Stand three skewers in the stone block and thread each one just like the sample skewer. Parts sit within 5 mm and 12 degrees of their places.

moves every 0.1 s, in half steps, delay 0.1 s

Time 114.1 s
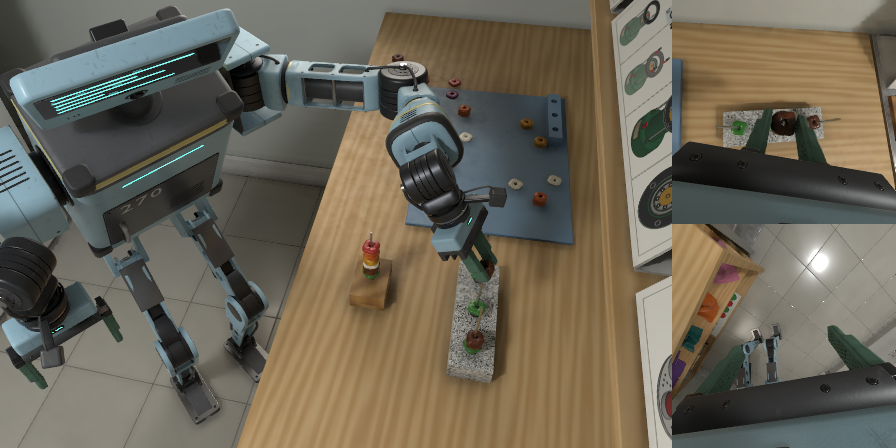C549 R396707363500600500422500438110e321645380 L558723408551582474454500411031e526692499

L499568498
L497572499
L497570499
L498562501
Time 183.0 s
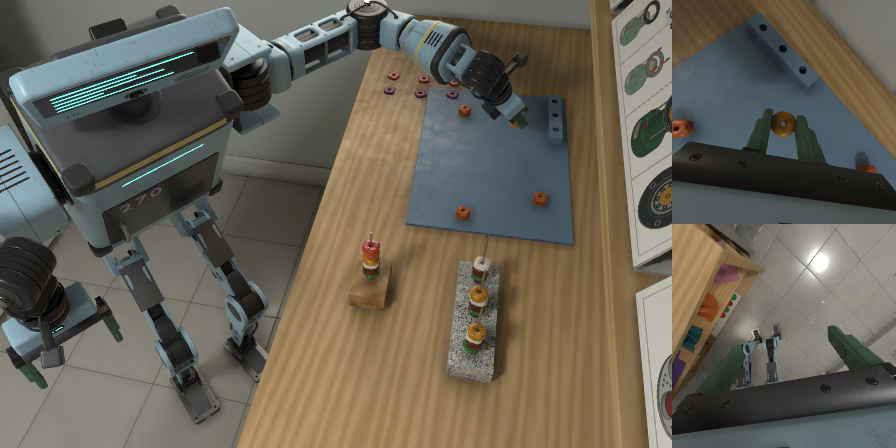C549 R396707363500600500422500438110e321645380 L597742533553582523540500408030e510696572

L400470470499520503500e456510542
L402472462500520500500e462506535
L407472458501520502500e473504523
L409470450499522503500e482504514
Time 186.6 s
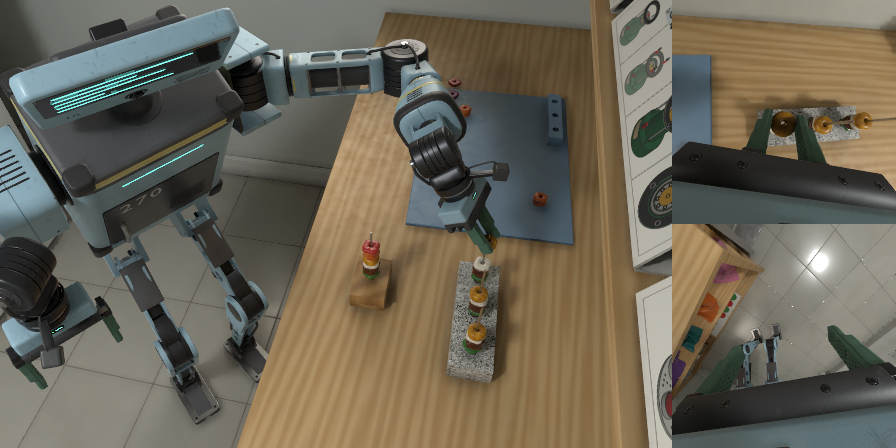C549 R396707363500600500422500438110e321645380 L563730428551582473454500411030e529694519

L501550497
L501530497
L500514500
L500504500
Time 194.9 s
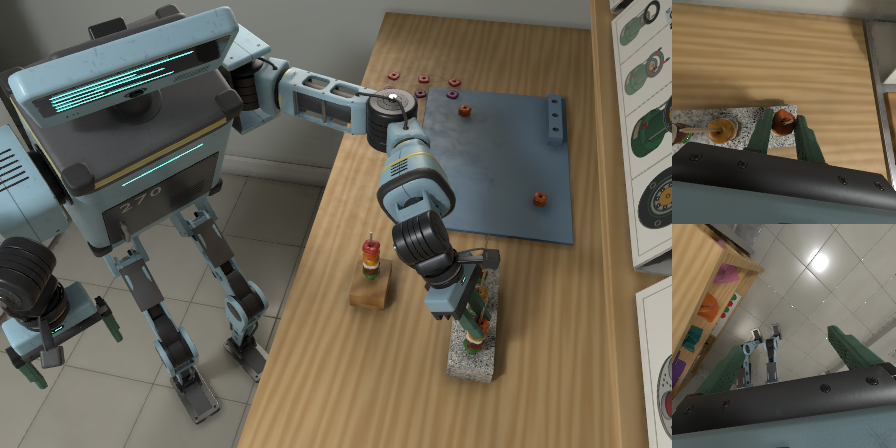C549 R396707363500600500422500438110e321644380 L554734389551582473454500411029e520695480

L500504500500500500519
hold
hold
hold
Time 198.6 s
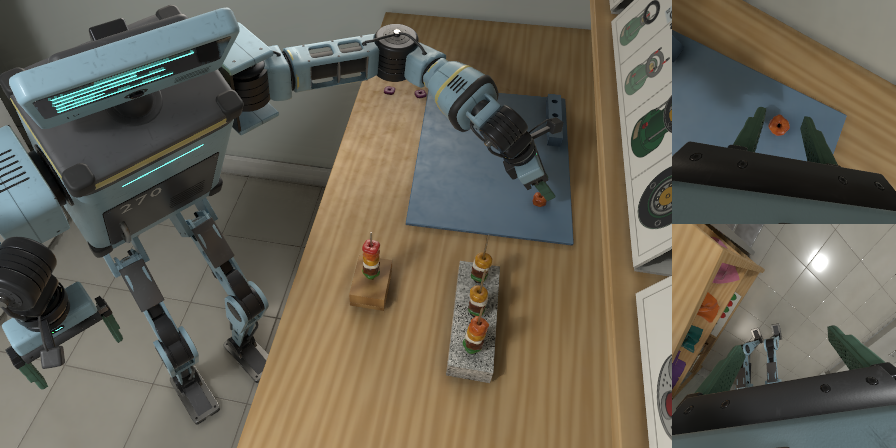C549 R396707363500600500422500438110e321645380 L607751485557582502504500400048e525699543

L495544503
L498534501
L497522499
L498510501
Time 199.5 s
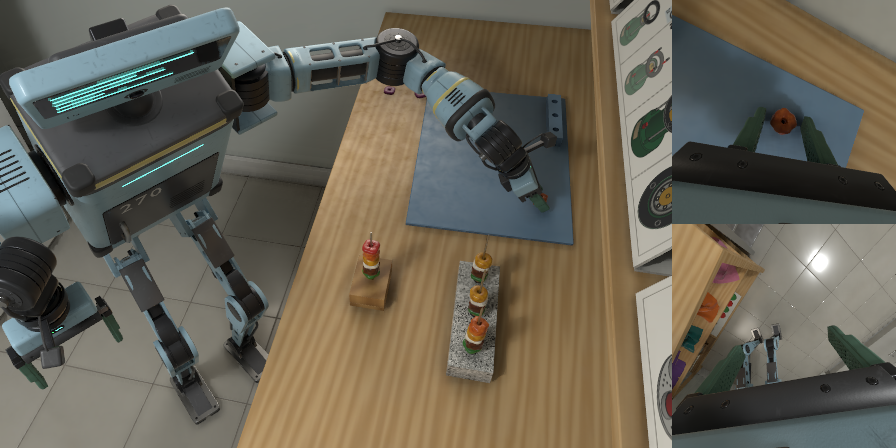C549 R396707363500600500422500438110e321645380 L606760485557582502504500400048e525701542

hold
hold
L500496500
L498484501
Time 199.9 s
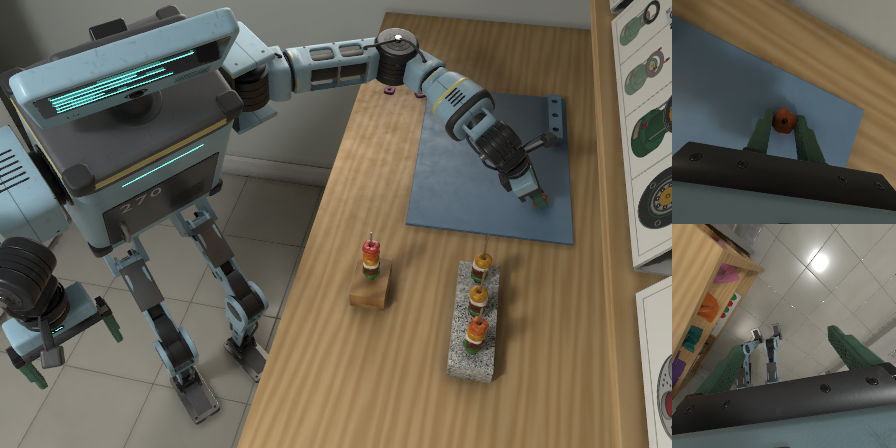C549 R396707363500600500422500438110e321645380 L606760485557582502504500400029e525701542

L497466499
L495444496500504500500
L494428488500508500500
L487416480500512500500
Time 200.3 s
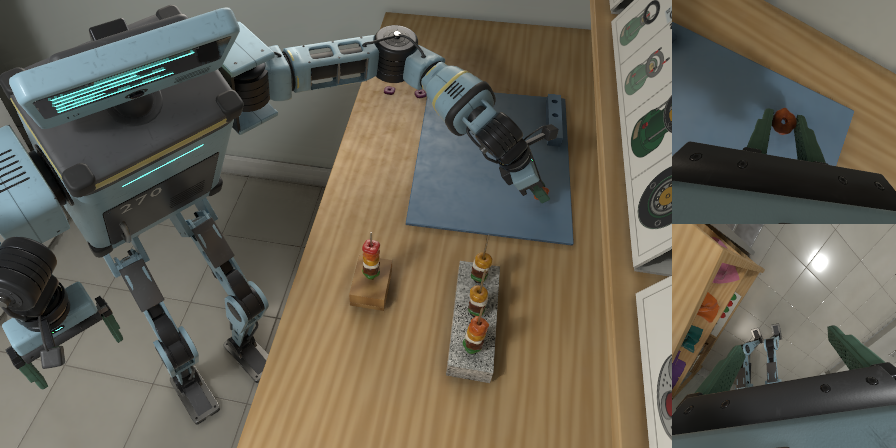C549 R396707363500600500422500438110e321645380 L605750485557582501502500400029e525699544

L477410469500514500500
L468414455500514500500
L461422441500514500500e506478481
L453432434500514500500e509476473
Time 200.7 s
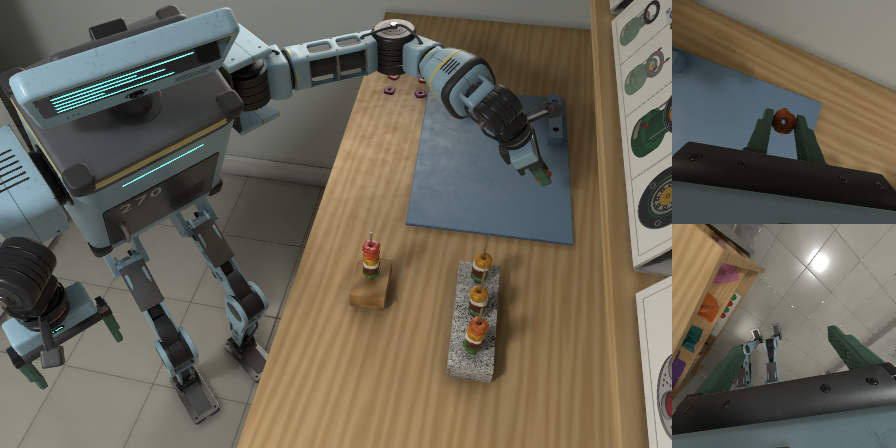C549 R396707363500600500422500438110e321645380 L599732476557582495491500400029e525694543

L449440430500514500500e509480469
L446452424501514502500e509484464
L444460421501514502500e509482460
L443468419500514500500
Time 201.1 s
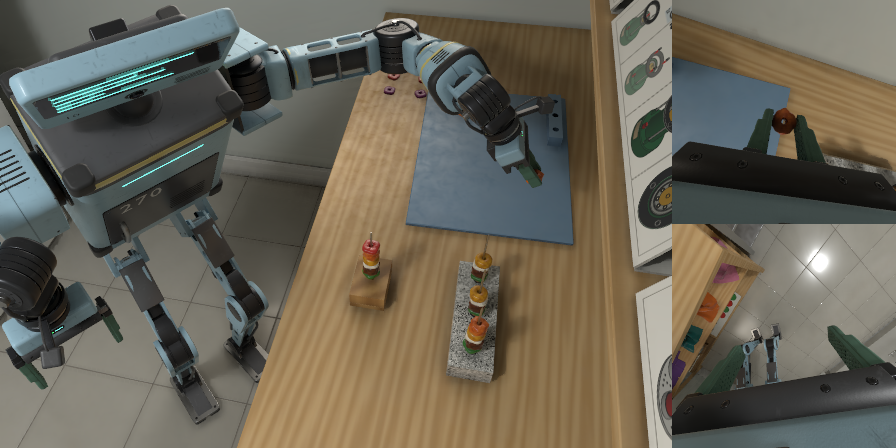C549 R396707363500600500422500438110e321645380 L588719461556582489480500402029e527690535

L442472417500514500500
L443480414500514500500
L444484412498516501500
L442490413498516501500
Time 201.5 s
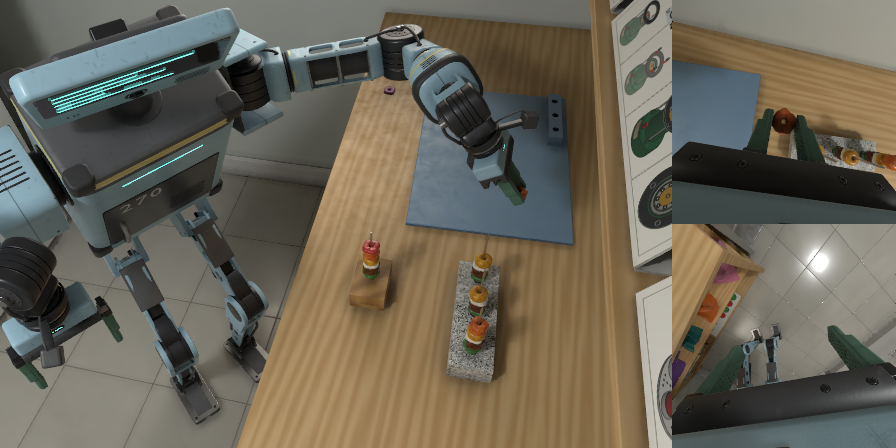C549 R396707363500600500422500438110e321645380 L575714442555582483470500405029e528688523

L441492415500514500500
L445498414500514500500
L455502415500514500500e495490437
L464508420500512500500e492488441
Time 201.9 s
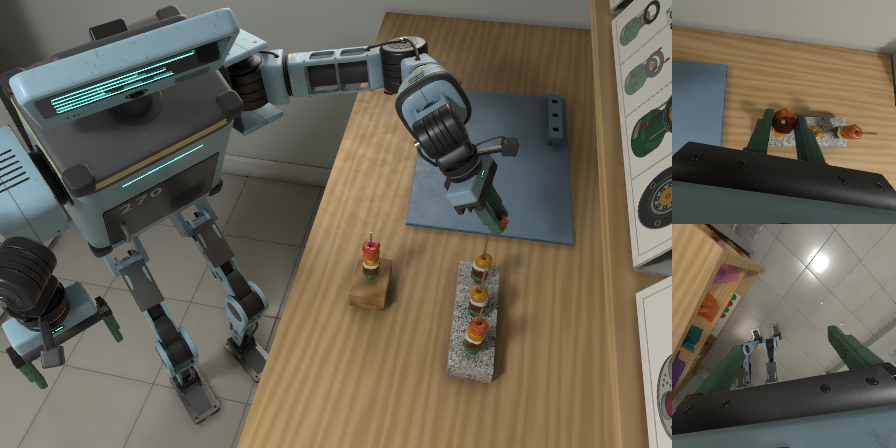C549 R396707363500600500422500438110e321645380 L564712426553582478461500408029e528687513

L475510428500510500500e491494442
L484512447500508500500e493504454
L494510465
L498506483
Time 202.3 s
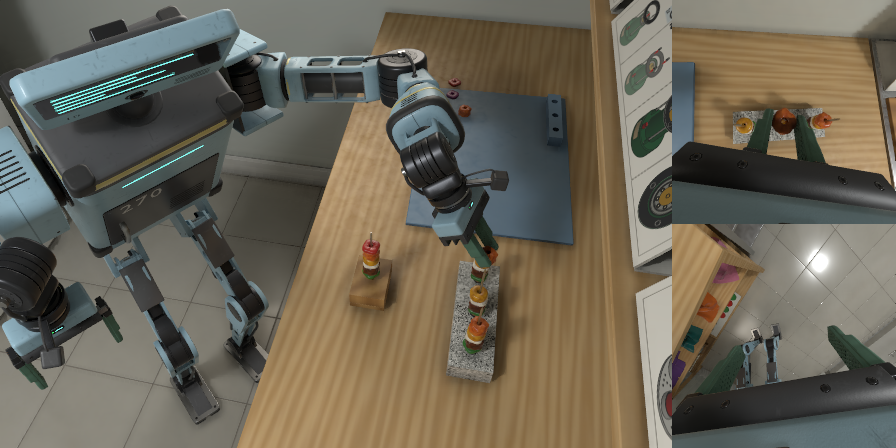C549 R396707363500600500422500438110e321645380 L557715410551582474453500412029e526686499

hold
hold
hold
L501502502
L501508502
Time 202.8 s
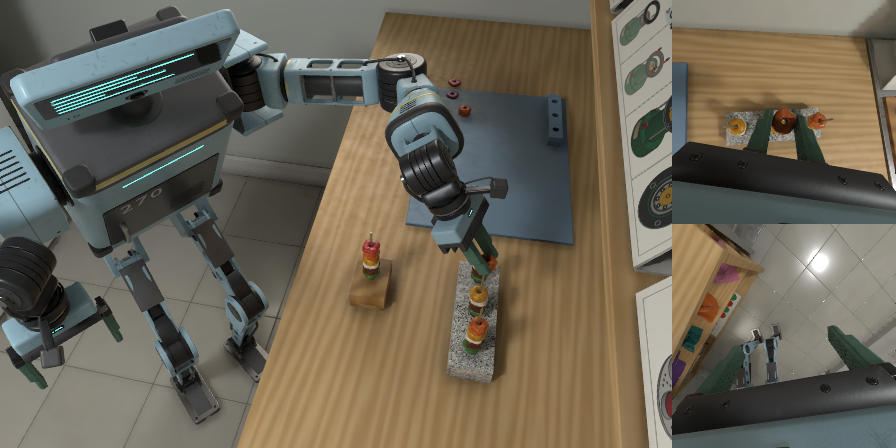C549 R396707363500600500422500438110e321645380 L557715408551582473453500412029e526686499

L498514501
L498520501
L500528500
L502536499
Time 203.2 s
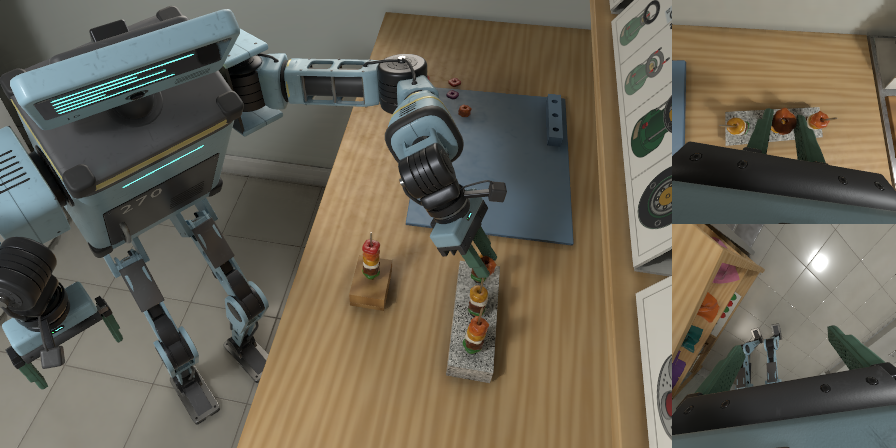C549 R396707363500600500422500438110e321645380 L557719408551582473453500412029e526688499

L502546499
L502552499
L499550498
L499540498
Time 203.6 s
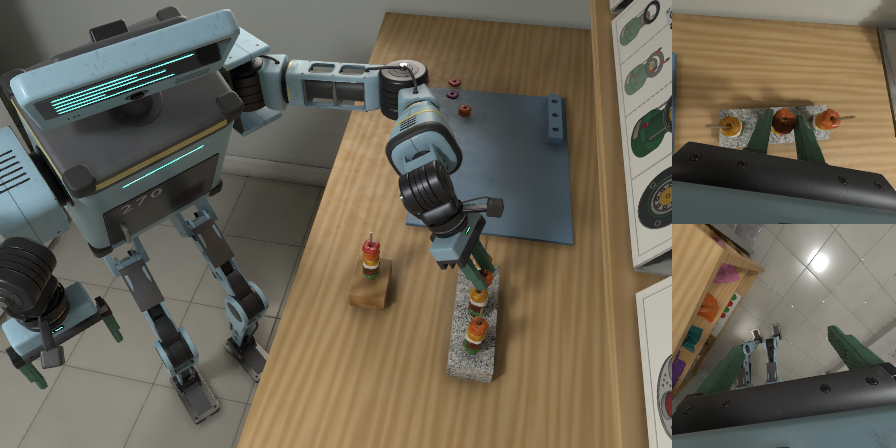C549 R396707363500600500422500438110e321645380 L558729408551582474453500411029e527693500

L500526500
L501514502
hold
hold
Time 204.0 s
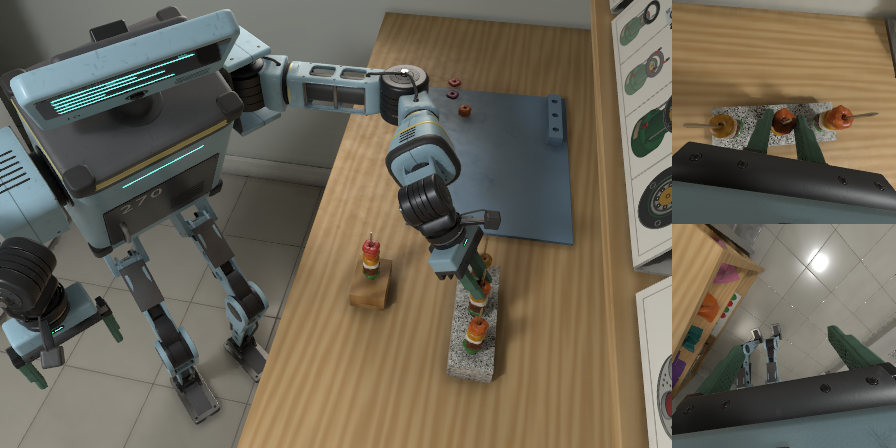C549 R396707363500600500422500438110e321645380 L557734408551582473453500412029e527695500

L500500500
hold
L500500500500500500519
hold
hold
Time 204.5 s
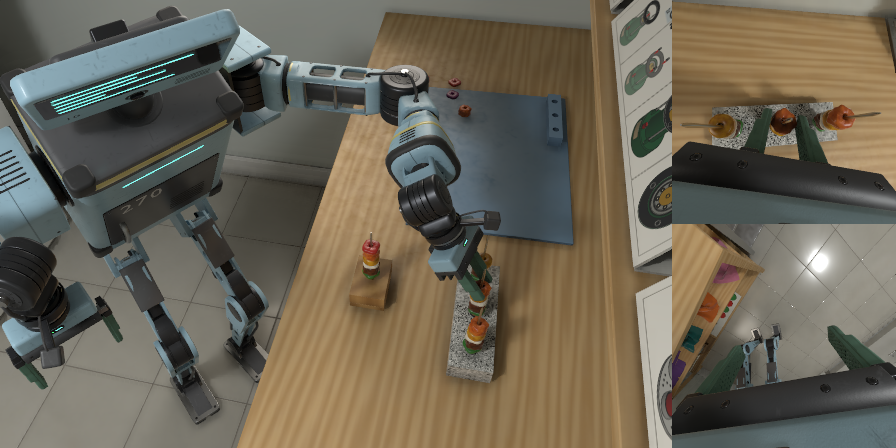C549 R396707363500600500422500438110e321645380 L557734408551582473453500412047e527695500

hold
L498500501
L489494510
L480488523
L473484545
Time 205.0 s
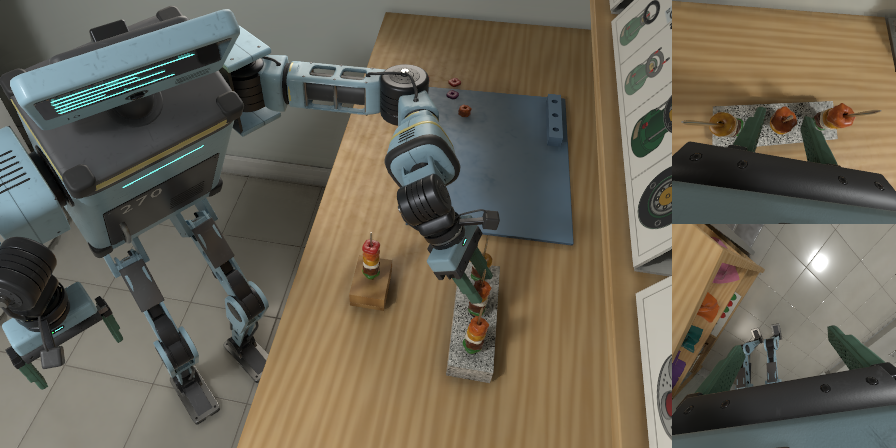C549 R396707363500600500422500438110e321645380 L557734409551582473453500412048e527695501

L470486565e508492565
L476486586e507490584
L485488599e502492597
L495494606
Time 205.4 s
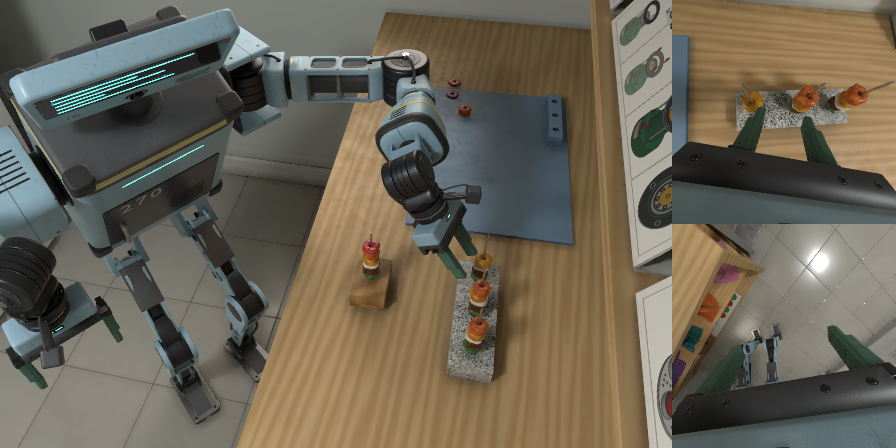C549 R396707363500600500422500438110e321645380 L551730425551582473453500412048e529693520

L502500606
L506506609
L509506610
L511506609
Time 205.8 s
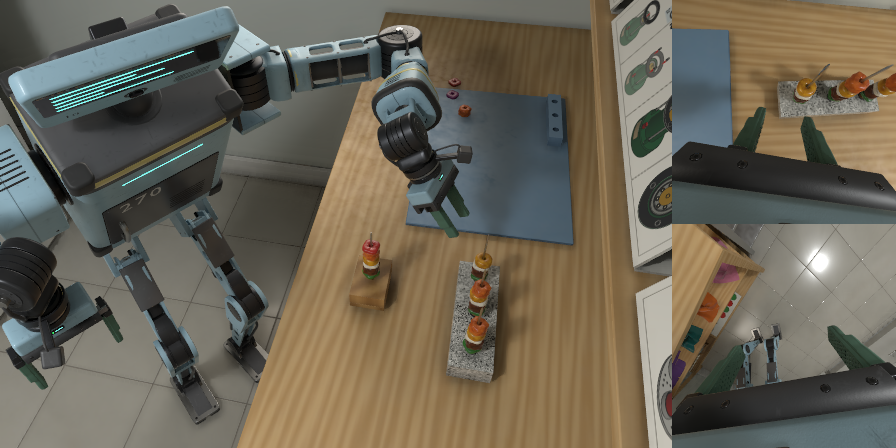C549 R396707363500600500422500438110e321644380 L551730449551582473453500412048e525694544

L514504607
L519502607
L519504605
L518508605
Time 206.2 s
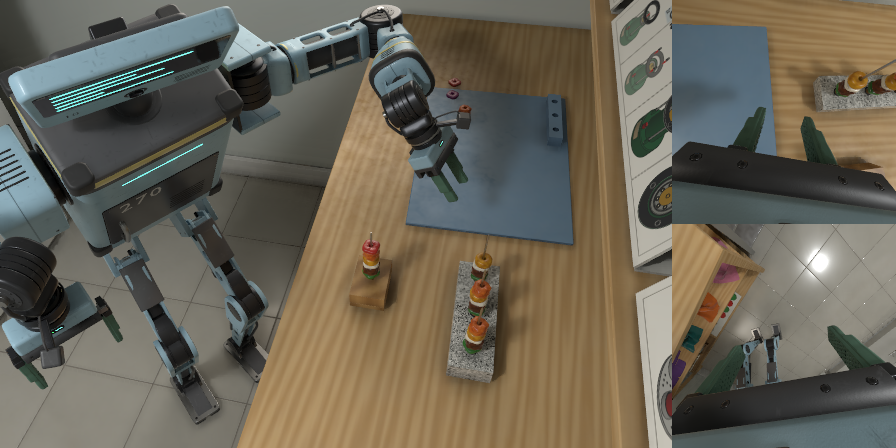C549 R396707363500600500422500438110e321644380 L555731472551582473453500412048e514695566

L517510604e434510583
L518510601e432512573
L517512599e432512564
L520512602e429504559
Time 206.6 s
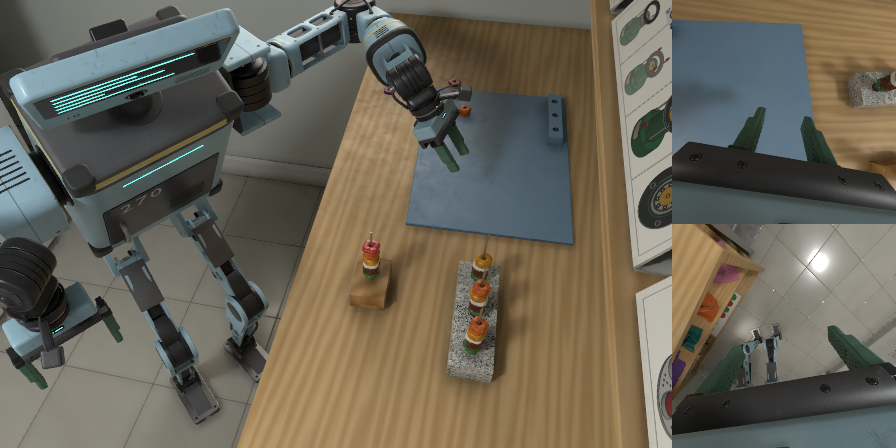C549 R396707363500600500422500438110e321645380 L559733495551582473453500412048e499697582

L522514605e428502552
L524514609e431504544
L524512609e436508537
L525510602e447506527
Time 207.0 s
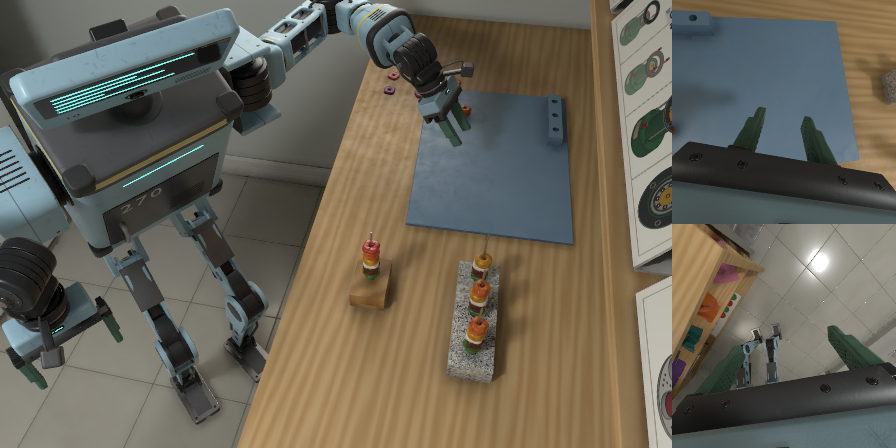C549 R396707363500600500422500438110e321645380 L564736519551582473453500412048e484698593

Re501498502 L525510597e455506521
L525514597e460506518
L526518599e466510513
Re500502500 L524528600
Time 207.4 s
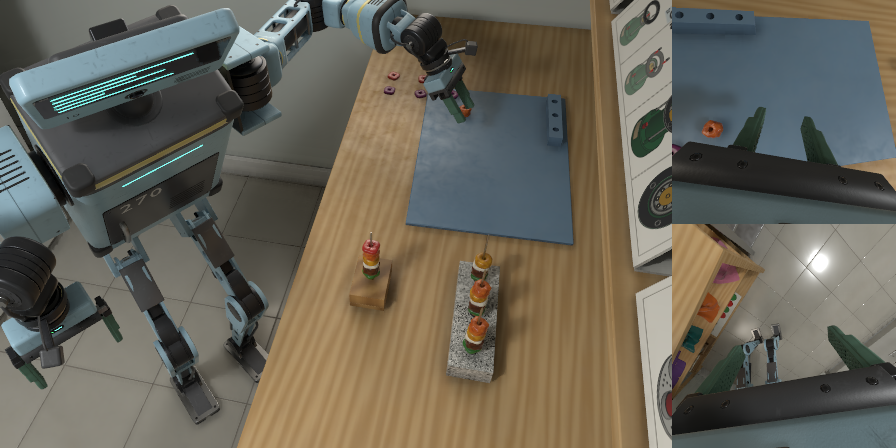C549 R396706363500600500422500438110e321645380 L569738540551582473453500412048e475699596

L521528595e477516507
Re500492500 L518532583
L511540566
L510532542
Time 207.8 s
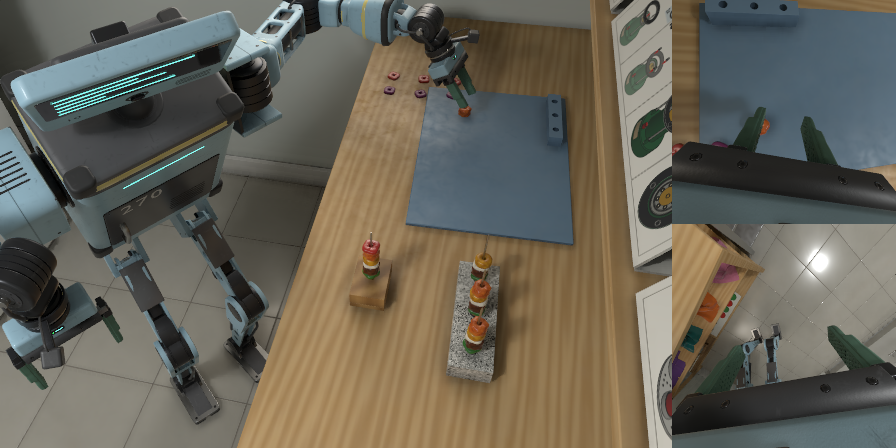C549 R396707363500600500422500438110e321645380 L573745558550582473453500412048e472702597

L505528522e502516499
L502514508
hold
hold
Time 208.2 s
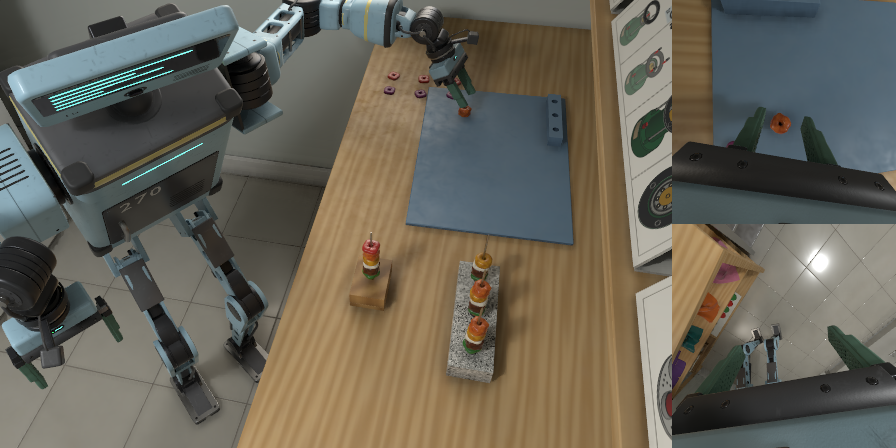C549 R396707363500600500422500438110e321644380 L575750564551582473453500412048e472704597

hold
L501520497
L501538497
L499542498
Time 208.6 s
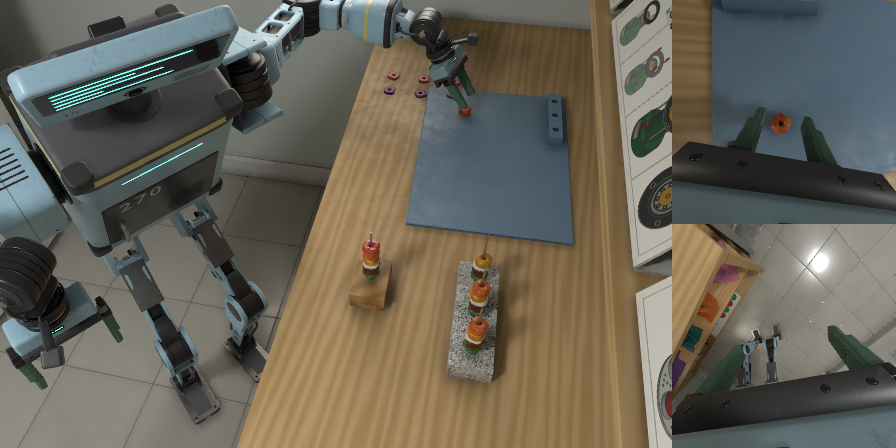C549 R396707363500600500422500438110e321644380 L575752564551582473453500412048e472704597

L500534500
L500522500
L500510500
L500504500
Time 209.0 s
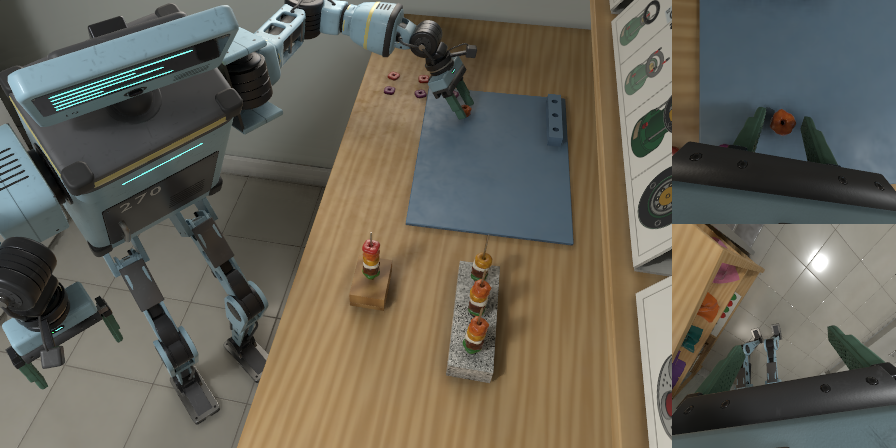C549 R396707363500600500422500438110e321644380 L575760564551582473453500412048e473705597

L500502500
L500500500500500500473
L500500500
hold
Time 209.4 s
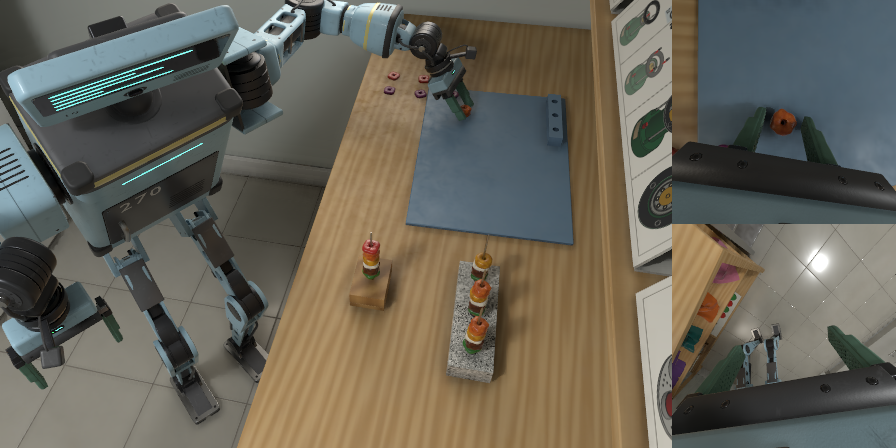C549 R396707363500600500422500438110e321644380 L575760564551582473453500412035e473705597

hold
L500498500
L499486498e498502501
L499468494500500500504e496500502
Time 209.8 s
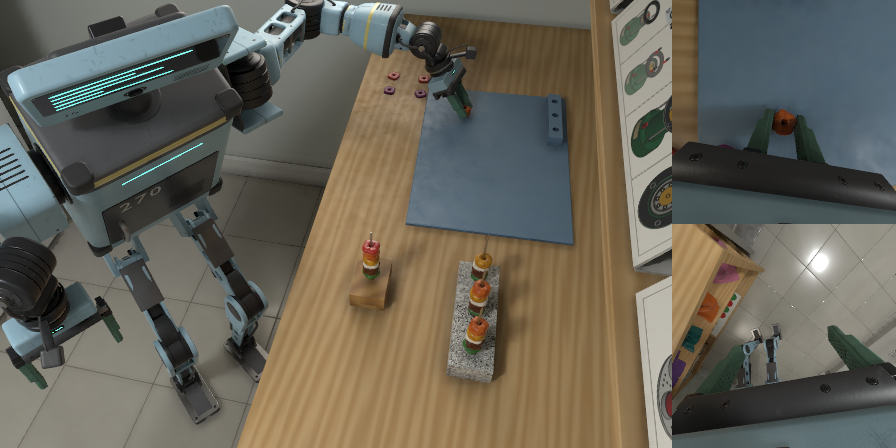C549 R396707363500600500422500438110e321644380 L575760564551582473453500412028e473705597

L497450481
L497438463
L495438442
L493440425e520482495
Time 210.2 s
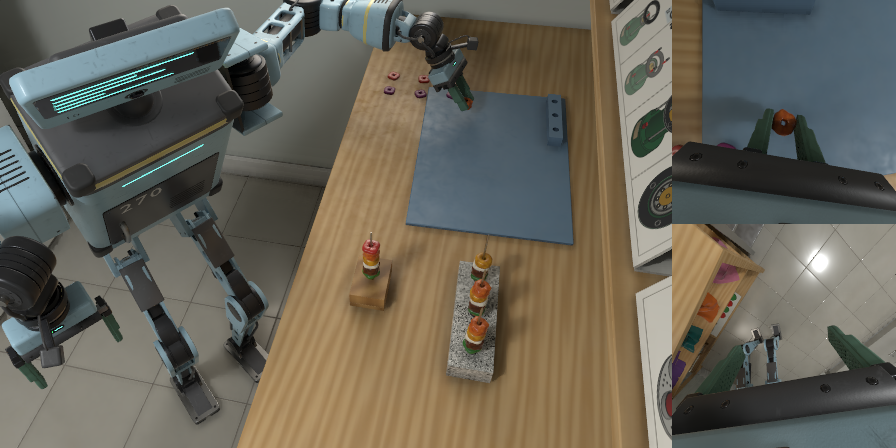C549 R396707363500600500422500438110e321644380 L574748558551582474454500411028e473701597

L489448416e523488493
Re500502500 L485454409e527490491
L486460406e537490484
L487462403
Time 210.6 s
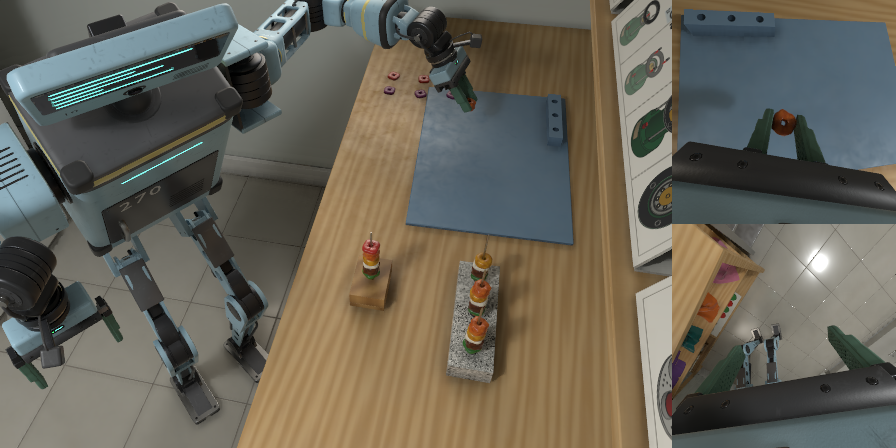C549 R396707363500600500422500438110e321645380 L571737539551582474454500411028e480699595

L490464404
L492468401
L491470399
L487470395
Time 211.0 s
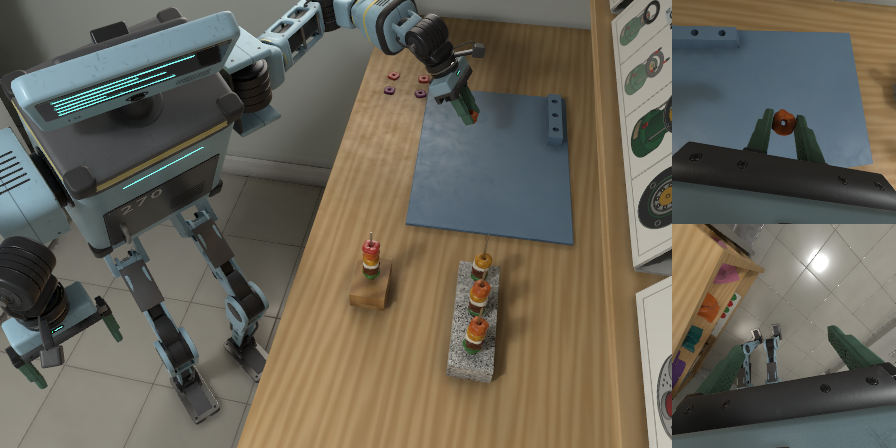C549 R396707363500600500422500438110e321645380 L569729518551582473454500411028e492696588

L487472395
L489474398
L489478398
L488480396
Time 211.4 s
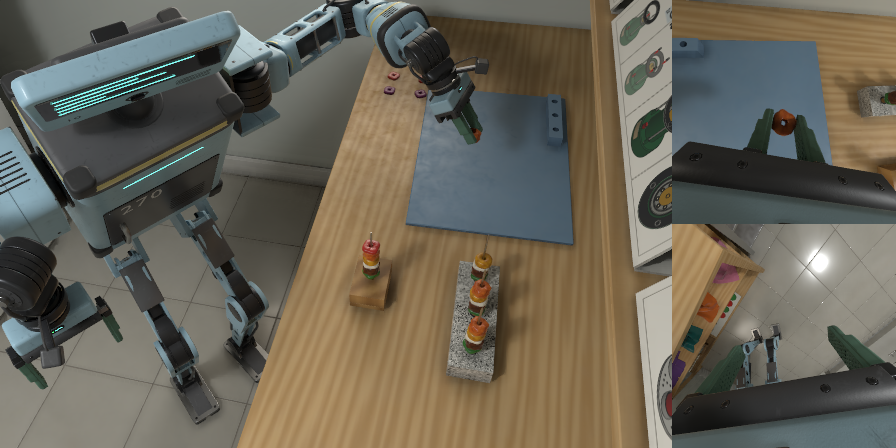C549 R396707363500600500422500438110e321645380 L566723495551582474453500411028e507695575

L488480396
L489480398e559494418
Re498492501 L492480396e552486413
L494482395
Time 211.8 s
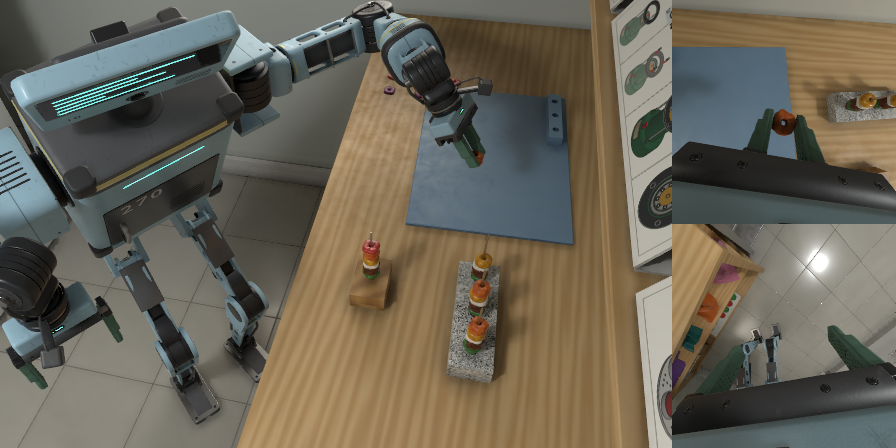C549 R396706363500600500422500438110e321644380 L563719472550582473453500411028e520694557

L495486397499500498500
L495488397
L498488398
L497488401
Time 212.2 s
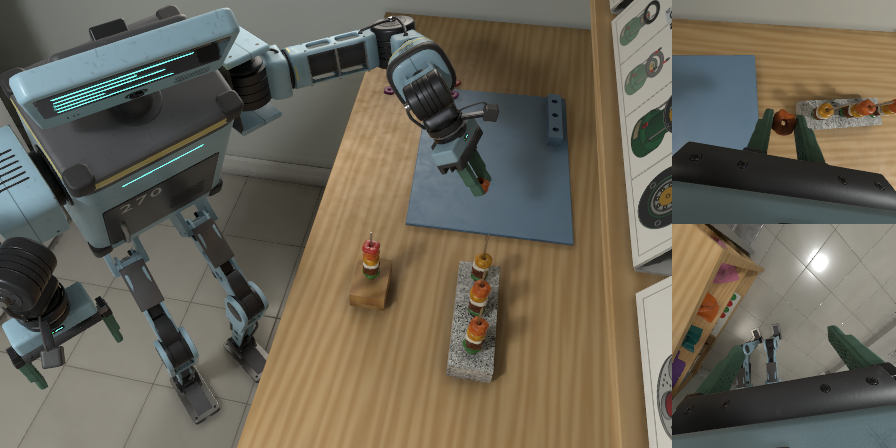C549 R396707363500600500422500438110e321644380 L562716452551582473454500411028e526692541

L499492413
L501496428
L505502448
L506504468
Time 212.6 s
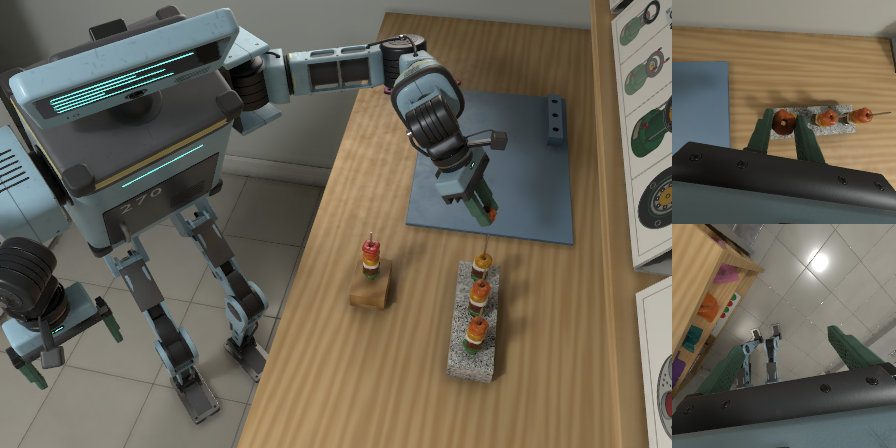C549 R396707363500600500422500438110e321644380 L562714431551582473454500411028e529691519

L503502485
L500500496
hold
hold
